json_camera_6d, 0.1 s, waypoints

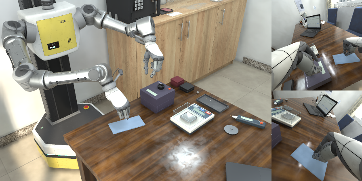R -44 118 1185, 16 76 63, 53 47 -70, 0, tips 17 42 135, 18 56 136, 7 47 80, -11 43 71. L 65 -83 1243, -20 89 40, -63 -43 65, 11, tips 15 -31 134, 16 -70 135, 7 -47 80, -11 -44 72. Camera 1555, -3 -83 -55
{"right": {"position": [-0.044, 0.118, 1.185], "rotation": [0.830, -0.451, 0.329, 0.534, 0.468, -0.705], "gripper": 0.000, "thumb": [0.017, 0.042, 0.135], "index": [0.018, 0.056, 0.136], "middle": [0.007, 0.047, 0.080], "ring": [-0.011, 0.043, 0.071]}, "left": {"position": [0.065, -0.083, 1.243], "rotation": [-0.754, 0.122, -0.646, -0.626, -0.431, 0.649], "gripper": 0.011, "thumb": [0.015, -0.031, 0.134], "index": [0.016, -0.070, 0.135], "middle": [0.007, -0.047, 0.080], "ring": [-0.011, -0.044, 0.072]}}

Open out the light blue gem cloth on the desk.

{"right": {"position": [-0.044, 0.126, 1.191], "rotation": [0.829, -0.451, 0.331, 0.535, 0.468, -0.704], "gripper": 0.001, "thumb": [0.018, 0.047, 0.133], "index": [0.019, 0.051, 0.134], "middle": [0.007, 0.047, 0.077], "ring": [-0.011, 0.044, 0.068]}, "left": {"position": [0.065, -0.083, 1.243], "rotation": [-0.754, 0.124, -0.645, -0.626, -0.432, 0.649], "gripper": 0.012, "thumb": [0.015, -0.031, 0.134], "index": [0.016, -0.070, 0.136], "middle": [0.007, -0.047, 0.080], "ring": [-0.011, -0.044, 0.072]}}
